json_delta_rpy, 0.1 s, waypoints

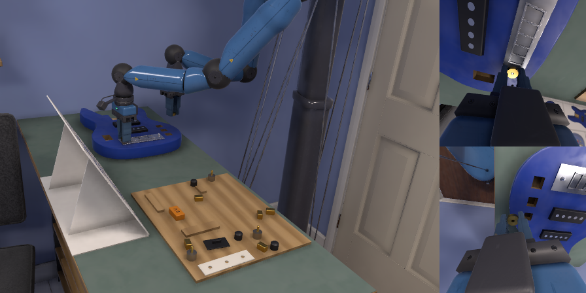R 394 -127 110, 0 0 -100, 79 62 0, 24. L 578 27 70, 0 0 -100, -45 89 0, 24. Base. Camera 553 1440 652, -20 -90 -40, -98 19 7

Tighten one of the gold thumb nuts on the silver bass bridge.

{"right": {"position": {"x": 0.0, "y": 0.9, "z": 0.3}, "grip": 0.10}, "left": {"position": {"x": 1.2, "y": -0.5, "z": 1.2}, "rotation": {"roll": -0.2, "pitch": -0.3, "yaw": -0.3}, "grip": 0.36}, "base": {"forward": -0.1, "left": 0.7, "turn_left": 0.0}}
